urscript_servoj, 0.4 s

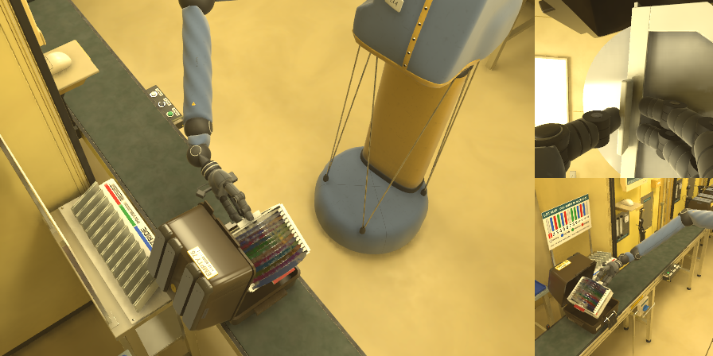R joints 72 40 -106 85 17 34 -107, 885 14 292, 19 98 -6, 0 -6 -100, 14, tips 0 -12 177, 15 24 178, -15 24 178. Torso joints 854. Base. Camera 1495 618 1811, -41 -36 -84, -68 74 2
servoj([1.2592, 0.6955, -1.8534, 1.4769, 0.3009, 0.5871, -1.8589])
rq_move(231)
set_thumb([0.000, -0.012, 0.177])
set_index([0.015, 0.024, 0.178])
set_middle([-0.015, 0.024, 0.178])
set_torso([0.854])
set_base([0.000, 0.000, 0.0000])

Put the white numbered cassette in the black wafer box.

servoj([1.1954, 0.6452, -1.8317, 1.3529, 0.3436, 0.6595, -1.8562])
rq_move(255)
set_thumb([0.000, 0.013, 0.162])
set_index([0.015, 0.007, 0.173])
set_middle([-0.015, 0.007, 0.173])
set_base([0.000, 0.000, -0.0004])
